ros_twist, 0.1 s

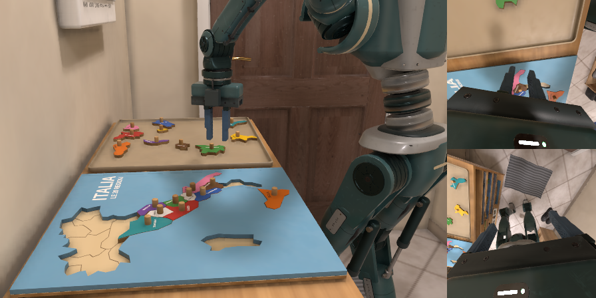R 331 -120 331, 0 0 -100, 0 -100 0, 110. L 149 485 100, 0 0 -100, -78 -62 0, 27. Base. Camera -607 1014 375, 77 -55 -32, -59 -81 0

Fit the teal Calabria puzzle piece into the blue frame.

right_twist: {linear: {x: 0.000, y: 0.000, z: 0.000}, angular: {x: 0.00, y: 0.00, z: 0.00}}
right_gripper: {position: 0.110}
left_twist: {linear: {x: 0.089, y: -0.080, z: 0.001}, angular: {x: 0.00, y: -0.01, z: -0.67}}
left_gripper: {position: 0.027}
cmd_vel: {linear: {x: 0.000, y: 0.000}, angular: {z: 0.00}}
